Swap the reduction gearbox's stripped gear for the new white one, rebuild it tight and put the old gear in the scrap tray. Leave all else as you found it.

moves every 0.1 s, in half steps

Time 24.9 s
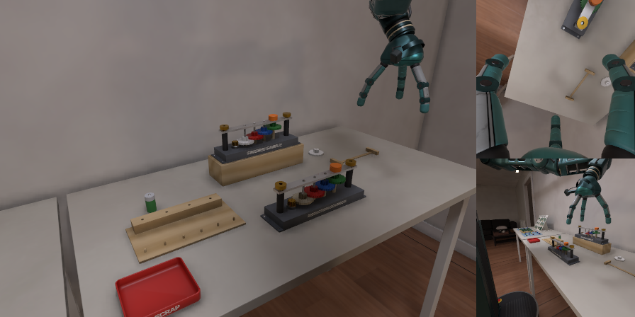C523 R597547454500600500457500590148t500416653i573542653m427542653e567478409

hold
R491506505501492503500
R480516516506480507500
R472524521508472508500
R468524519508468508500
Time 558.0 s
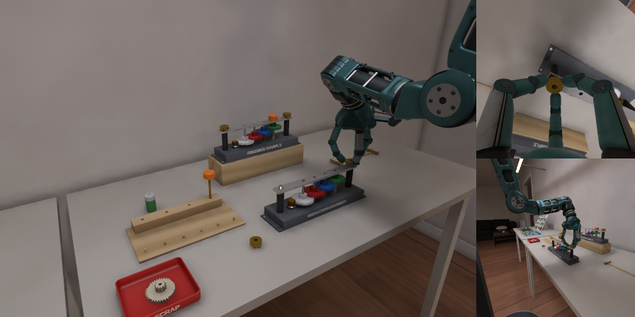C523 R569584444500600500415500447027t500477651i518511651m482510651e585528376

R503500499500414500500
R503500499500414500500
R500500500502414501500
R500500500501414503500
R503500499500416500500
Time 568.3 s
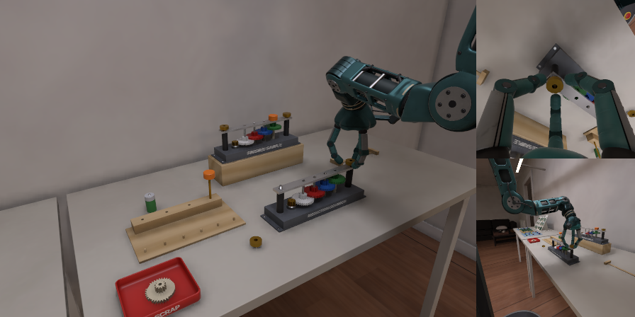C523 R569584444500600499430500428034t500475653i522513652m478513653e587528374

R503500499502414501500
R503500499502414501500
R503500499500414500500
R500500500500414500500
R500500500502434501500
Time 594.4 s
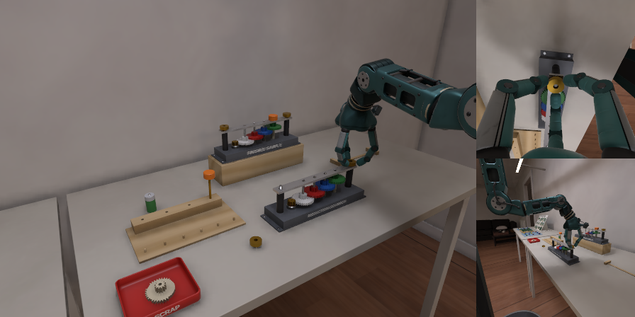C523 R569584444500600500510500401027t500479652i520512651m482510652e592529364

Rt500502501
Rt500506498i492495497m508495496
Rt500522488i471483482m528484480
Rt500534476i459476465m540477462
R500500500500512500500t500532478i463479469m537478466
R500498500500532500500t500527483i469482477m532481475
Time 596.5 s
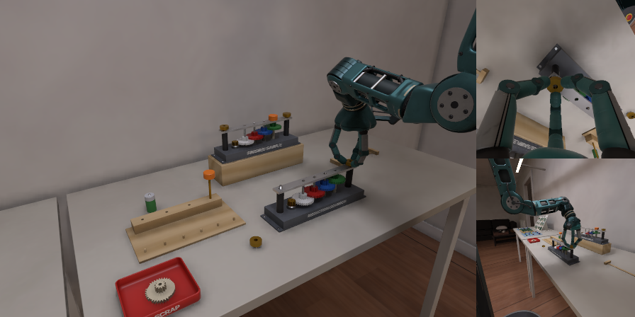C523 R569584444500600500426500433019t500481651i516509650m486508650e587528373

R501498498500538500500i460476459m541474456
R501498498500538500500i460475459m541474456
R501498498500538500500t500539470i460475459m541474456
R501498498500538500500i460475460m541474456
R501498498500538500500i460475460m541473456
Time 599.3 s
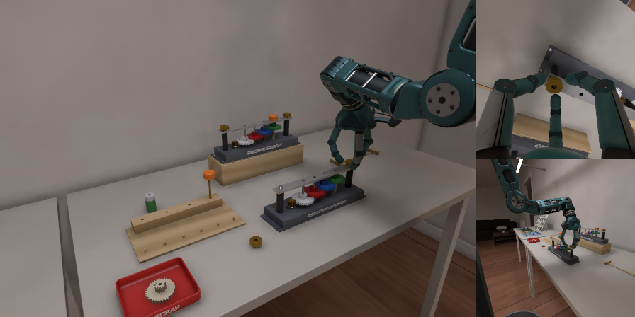C523 R569584444500600500413500451036t500474653i523513653m477513653e585527377

R500502500500458500500
R500502500500478500500
hold
R500500500502500501500
hold
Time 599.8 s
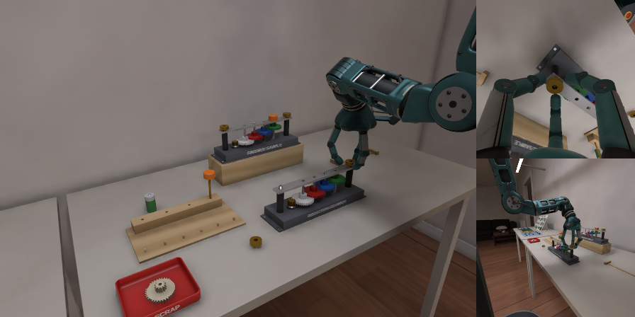C523 R569584444500600500424500435036t500474653i523513653m477513653e587528374

hold
R500502500
Rt500504500i497498500m503498500
R500502500t500506500i495497500m505497500
Rt500506500i495497500
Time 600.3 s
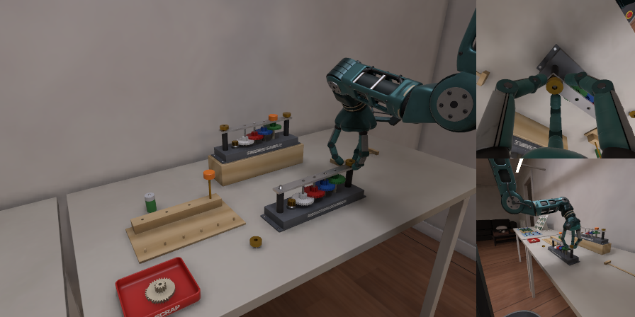C523 R569585444500600500424500435030t500477653i521512653m480512653e587528374

Rt500501500i495497500m505497500
Rt500506498i494496497m507496497
Rt500518491i480489487m521488487
Rt500523487i474485481m528484480
Rt500525485i471483478m532482476
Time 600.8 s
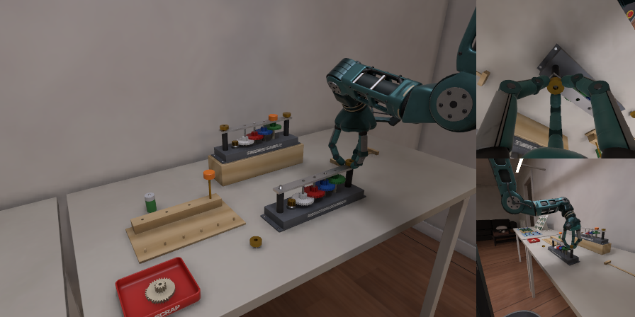C523 R569585444500600501424500435023t500481652i517510652m482510653e587528374

Rt500530481i464479469m538478468
Rt500535475i457476458m543475457
R500498496498498499500t500536474i456475456m544475455
R498498495m544475455
Rt500535475m544475455
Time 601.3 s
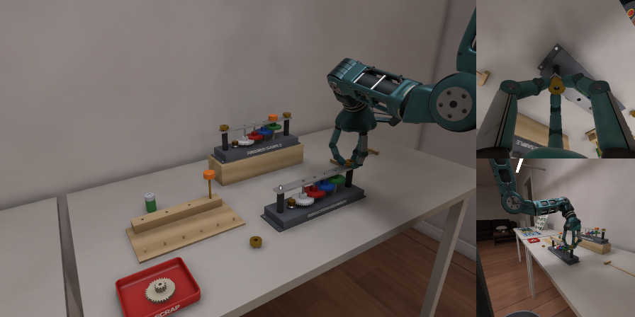C523 R569585444499600501424500435021t500483651i517510652m483510652e587528374

R498498495499500497500i456475457m544476455
R498498495499506497500
R498498495498514499500t500534476i456476458m543476456
R498498495498520499500
R498498495499522497500i457476458m542477457
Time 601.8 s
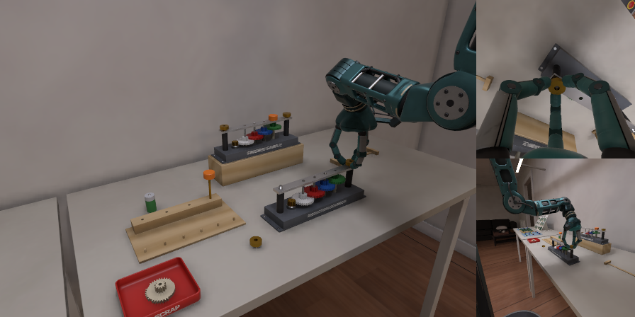C523 R570585445499600501419500442020t500483651i517510652m484509652e586528375

R496498494499522497500t500533477i457476459m541478459
R496498494498520499500i457476459m541478460
R496498494498514499500i457476460m541478460
Ri457476459m542478460
Rt500532478i458477460m543478460
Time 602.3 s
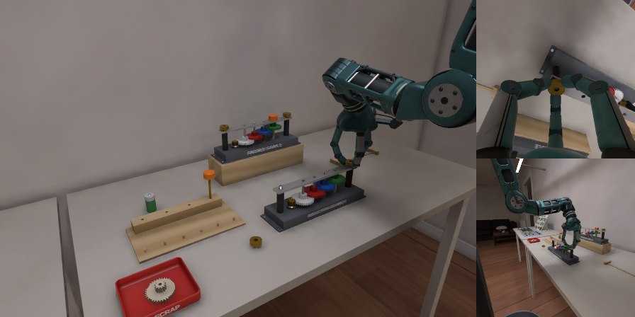C523 R570585444500600501411500455019t500484650i516509651m483510652e585527377

Ri458477460m543478460
Rt500525485i466481473m535482473
Rt500509496i487493493m514493493
Rt500499500i500500501m500500501
Rt500499500i501501500m499500500
Rt500499500i502501500m499501500
Rt500500499i502501499m498501499
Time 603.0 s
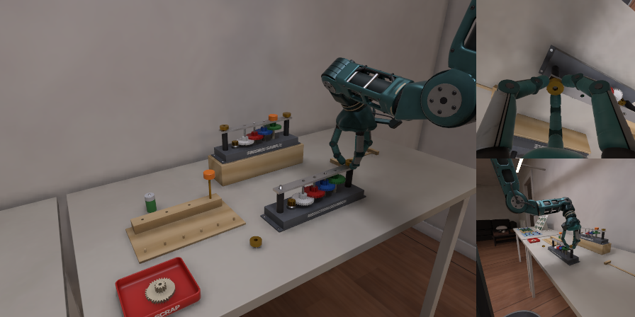C523 R570585444500600500411500455025t500479652i518510652m482511653e585527378

Rt500499499i502501500m497502500
Ri502501500m498501500
Rt500500499
hold
Rt500501499
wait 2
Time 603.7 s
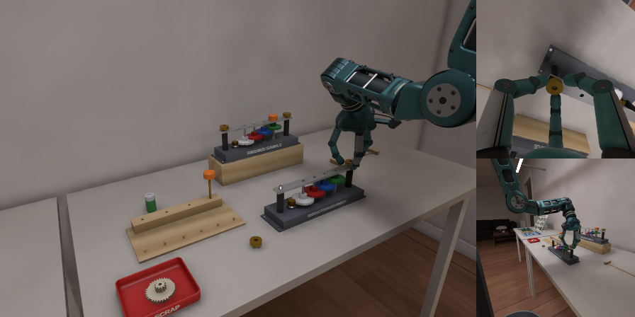C523 R569585444500600500411500455030t500478651i520512652m480512652e585527378

R500490500500498500500t500502499
R500482500
R500476500500496500500
R498472499500492500500t500500501i501501500m498501500
R492470494500482500500t500497502i502501500
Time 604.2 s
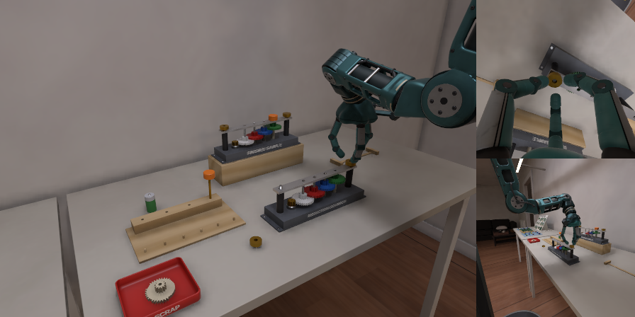C523 R569579444500600500413500451030t500479650i520512652m479512652e585527377

R481472488500474500500t500495502i503502500m498501500
R468476478500468500500t500495501m498501500
R456480470500466500500t500497501i502501501
R455488468500464500500
R457496469500464500500
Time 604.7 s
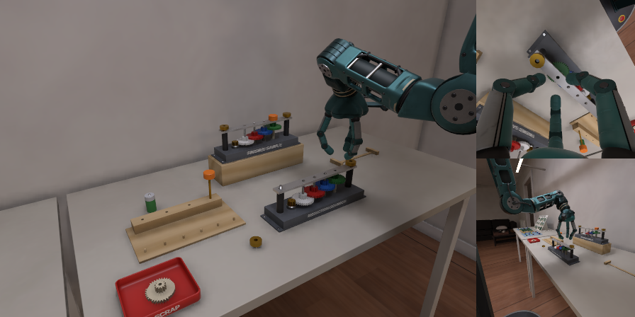C523 R559574437501600501432501426037t500473652i524514653m477514652e586528372

R457500469499464502500
R456500470499466502500
R457502469500466500500t500499500
R455502468500464500500
R455500468499464502500
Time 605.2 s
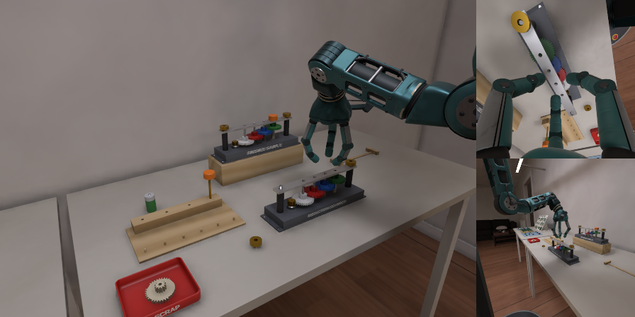C523 R549574429501600501457501410038t500473652i524514653m477514652e588529368

R455500468497466501500
R455502468497466501500
R455502468500464500500
R455500468500464500500
R455500468499466502500
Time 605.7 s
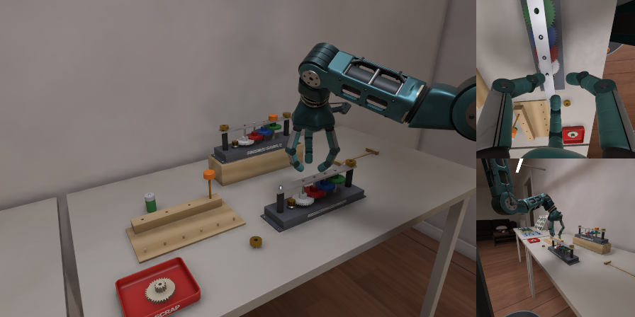C523 R535574419501600500493500400038t500473652i524514653m477514652e588529366

R454500465499466502500
R453502463499464502500
R449506461499464502500
R447510460499466502500
R446516458500466500500
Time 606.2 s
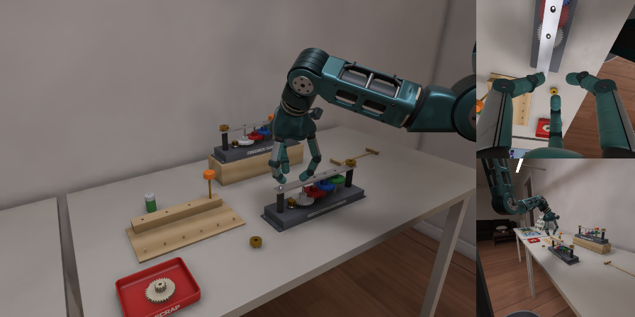C523 R522576408500600500525500403038t500473652i524514653m477514652e586529366

R446520458500464500500
R448526458499464502500
R453530463499466502500
R457532464499466502500
R460534466497466501500
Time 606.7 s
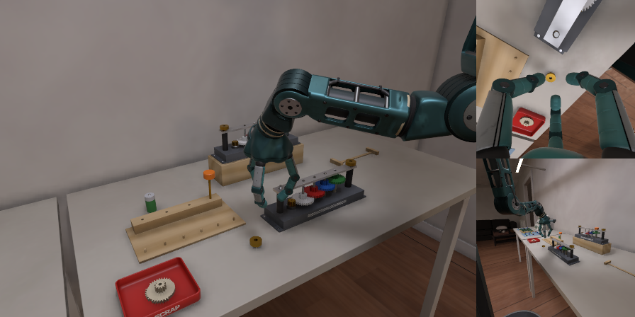C523 R508584398500600500556500417038t500473652i524514653m477514652e582528366

R463542469500472500500
R468548473499478502500
R477548482499484502500
R488546488499488502500
R494540493
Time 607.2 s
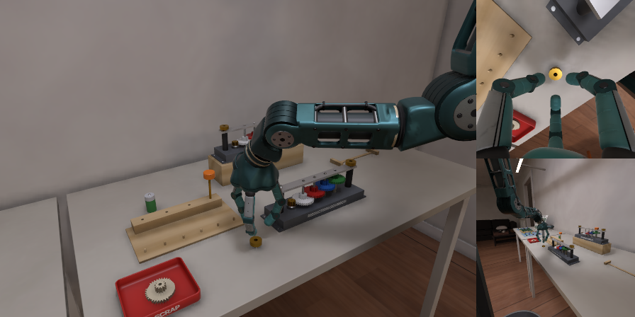C523 R502597392500600500569500428038t500473652i524514653m477514652e578528366

R498532499
R499524502
R500520500
R500512500
hold
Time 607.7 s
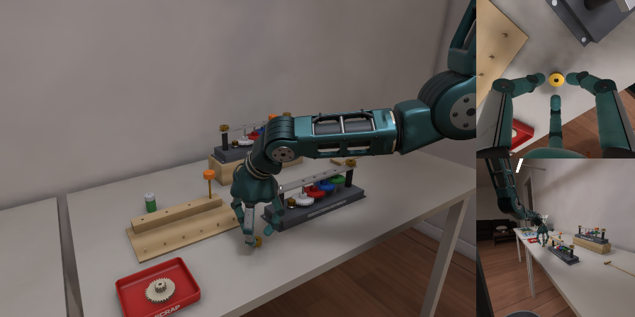C523 R502602392500600500569500428038t500473652i524514653m477514652e577527366

hold
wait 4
R502500501
hold
hold
hold
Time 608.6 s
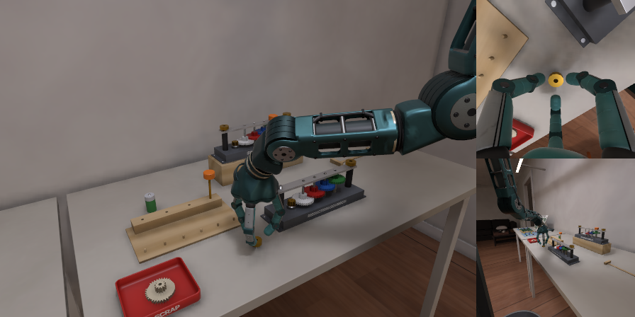C523 R502602392500600500569500428038t500473652i524514653m477514652e577527366

R500510500
R503518499
R503520499
R500516500
R500512500
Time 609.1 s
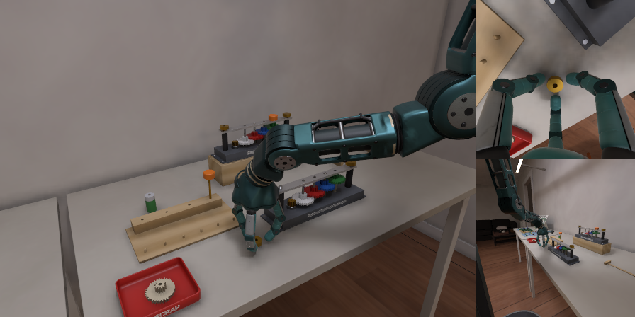C523 R502606392500600500569500428038t500473652i524514653m477514652e576527367

R500510500
R500506500
hold
Rt500503500i497498500m502499500
Rt500505500i495497500m504498500
Rt500505500
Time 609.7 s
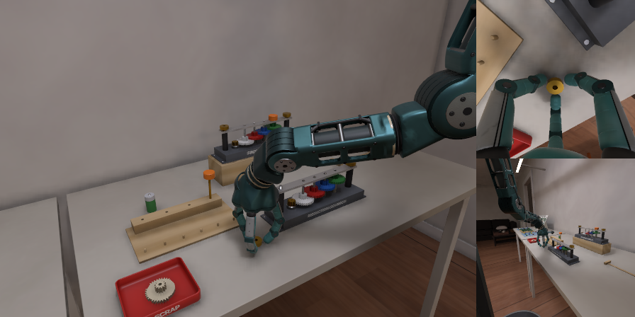C523 R502607392500600500569500428032t500476652i521512653m479512652e575527367

Rt500505500i495497500m504498500
Rt500505500i496497500m504498500
Rm504498500
Rt500506498i492495496m507496497
Rt500517491i478487486m521488487
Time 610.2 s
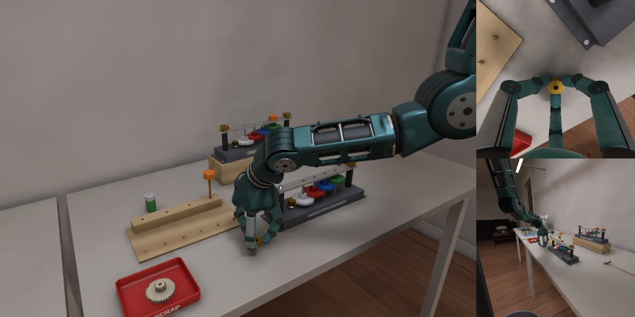C523 R502607392500600500569500428023t500481653i517510653m482510652e576527367

Rt500525485i469482476m530483478
Rt500521487i472484480m526485482
Rt500521488i471483479m527485482
Rt500524486i468481475m530483479
Rt500526484i465480471m533481475
Rt500527483i464479470m533481474
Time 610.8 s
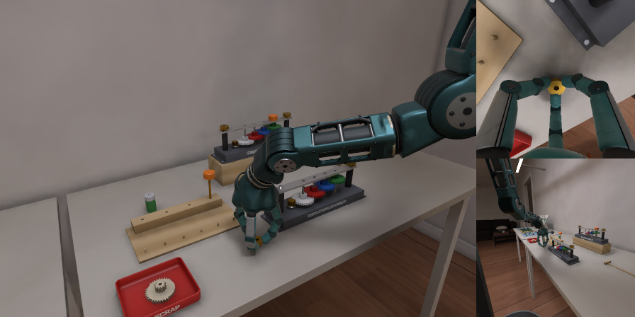C523 R502607392500600500569500428020t500483651i516509652m484509651e576527367

R500492500
R500482500t500526484m532482475
R500476500
R500472500
R502466501
